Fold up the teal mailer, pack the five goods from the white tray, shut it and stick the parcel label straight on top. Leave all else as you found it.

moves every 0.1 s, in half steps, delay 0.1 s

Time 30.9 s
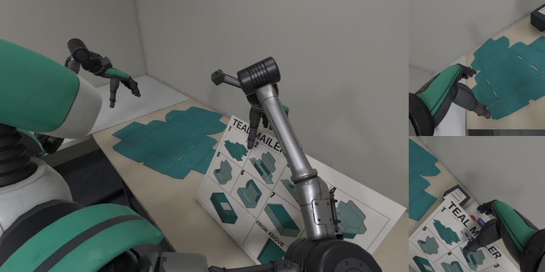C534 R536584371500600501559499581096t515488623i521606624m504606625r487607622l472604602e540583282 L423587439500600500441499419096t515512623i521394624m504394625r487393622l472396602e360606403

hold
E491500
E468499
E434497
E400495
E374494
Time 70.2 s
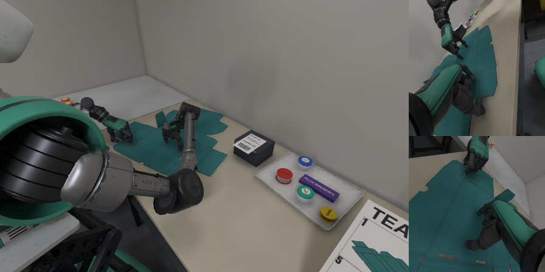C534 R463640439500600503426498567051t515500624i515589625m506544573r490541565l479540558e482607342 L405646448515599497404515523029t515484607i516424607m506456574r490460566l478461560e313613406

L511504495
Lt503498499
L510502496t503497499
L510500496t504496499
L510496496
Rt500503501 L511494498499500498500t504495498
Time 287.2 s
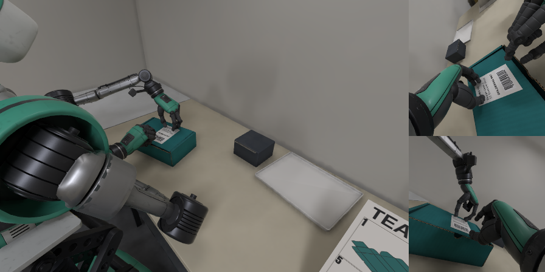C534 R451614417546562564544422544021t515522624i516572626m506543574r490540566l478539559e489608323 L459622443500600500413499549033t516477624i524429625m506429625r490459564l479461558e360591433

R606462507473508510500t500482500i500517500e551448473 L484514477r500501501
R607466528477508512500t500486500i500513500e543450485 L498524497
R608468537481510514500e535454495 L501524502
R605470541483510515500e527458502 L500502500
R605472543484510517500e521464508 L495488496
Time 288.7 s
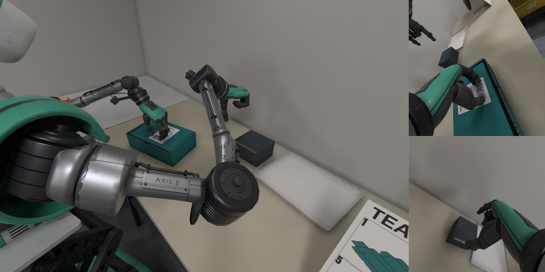C534 R531589417520596517577474558054t515500624i515594626m506543574r490540566l478539559e509576311 L449620431500600499413501549035t515478624i524429625m506428625r490460566l478461559e350594433

R580462427488506515500 L434462569493484493500t500508500i500491500m500491500
R580462427488506515500 L426472570496486493500t500513500i500486500m500486500
R579462425489506516500 L423480569496486493500t500517500i500484500m500484500
R575464420489504516500 L422482567497486495500t500518500i500483500m500483500
R569464415490504514500 L421486566500486496500t500514500i500487500m500487500e428482493
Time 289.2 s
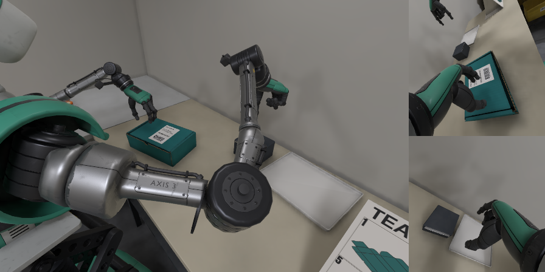C534 R552579397506600506582491556054t515500624i515594626m506543574r490540566l478539559e510568304 L431611448508600496407509536067t515494625i524412625m506412626r490460566l478461559e331592434

R561466408490502511500 L419486567501486494500i500493500e429478492
R551464405490502511500 L418486565501486494500
R542468401491500512500 L424490559501486497500
R537468397493498511500 L452494537
R533468395492498510500 L483498515
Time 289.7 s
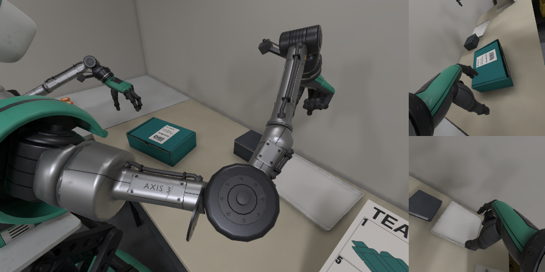C534 R565571372495600498583505556054t515500624i515594626m506543574r490540566l478539559e509562294 L411608464513599498404513524088t515505625i524402625m506402625r490460566l478461559e316588431

R532470393492498510500 L498500501500500500500
R531470394492498510500
R529470395492498510500
R526472394492498510500
R527476392492496510500
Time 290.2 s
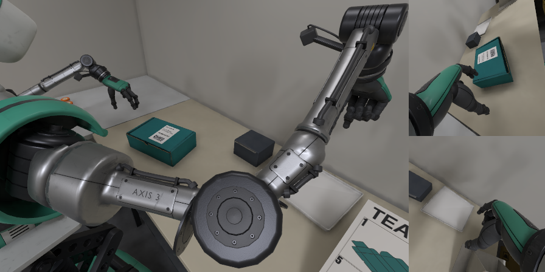C534 R574563344487599491581516557054t515500624i515594626m506543574r490540566l478539559e507556288 L410608465513599498404513524088t515505625i524402625m506402625r490460566l478461559e316588431

R528484389492496510500
R524496391494496509500
R520508391494496509500
R517520391493496507500
R514524397493496507500
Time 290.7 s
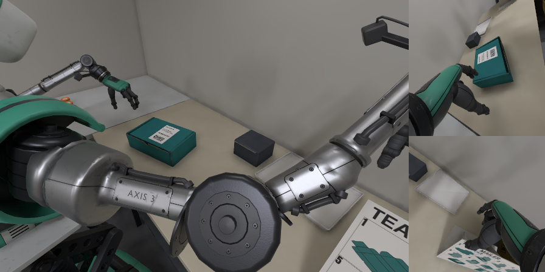C534 R580562315479596485577526558054t515500624i515594626m506543574r490540566l478539559e506554285 L410608465513599498404513524088t515505625i524402625m506402625r490460566l478461559e316588431

R508518434496496505500
hold
hold
hold
hold
